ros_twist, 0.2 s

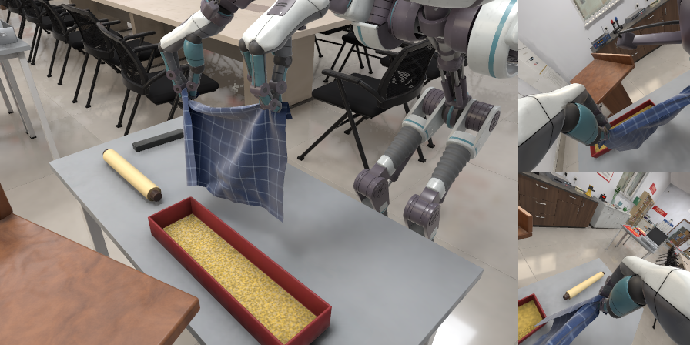R 887 -141 1044, 1 0 -100, 44 -90 0, 0, tips 20 51 153, 31 64 155, 5 61 155. L 883 118 1103, 0 0 -100, -100 -3 0, 0, tips 19 -49 154, 29 -63 155, 5 -60 154. Base. Camera 1303 580 1363, -54 -64 -55, -76 65 -2

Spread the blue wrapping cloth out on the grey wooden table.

right_twist: {linear: {x: -0.026, y: 0.032, z: -0.006}, angular: {x: 0.00, y: 0.02, z: 0.00}}
right_gripper: {position: 0.000}
right_thumb: {thumb_x: 0.000, thumb_y: 0.000, thumb_z: 0.000}
right_index: {index_x: 0.000, index_y: 0.000, index_z: 0.000}
right_middle: {middle_x: 0.000, middle_y: 0.000, middle_z: 0.000}
left_twist: {linear: {x: -0.050, y: -0.003, z: 0.094}, angular: {x: -0.01, y: -0.02, z: 0.08}}
left_gripper: {position: 0.000}
left_thumb: {thumb_x: 0.000, thumb_y: 0.000, thumb_z: 0.000}
left_index: {index_x: 0.000, index_y: 0.000, index_z: 0.000}
left_middle: {middle_x: 0.000, middle_y: 0.000, middle_z: 0.000}
cmd_vel: {linear: {x: 0.000, y: 0.000}, angular: {z: 0.00}}
